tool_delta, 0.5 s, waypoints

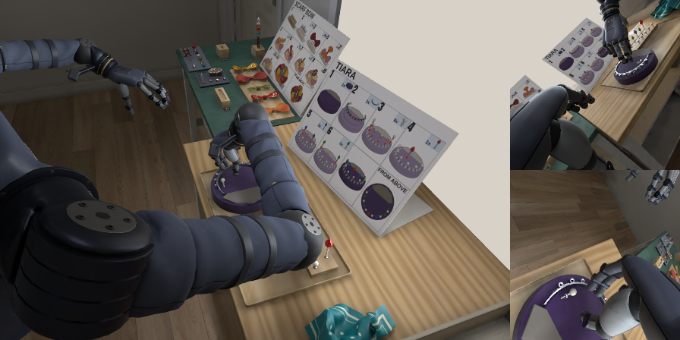R -64 653 756, 13 99 6, -72 5 69, 28, tips 15 25 124, 24 69 125, 6 68 125, -10 40 65, -21 39 59. L -313 593 951, 34 94 -8, -91 35 22, 96, tips 15 12 123, 21 -106 124, 4 -106 125, -13 -107 122, -28 -104 102. Base. Camera 738, 0 66 75, 100 -1 0

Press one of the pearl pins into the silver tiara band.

R504504527500500500501t500500500i500500501m500501500r500500501l500500500 Lt500500500 B500500500
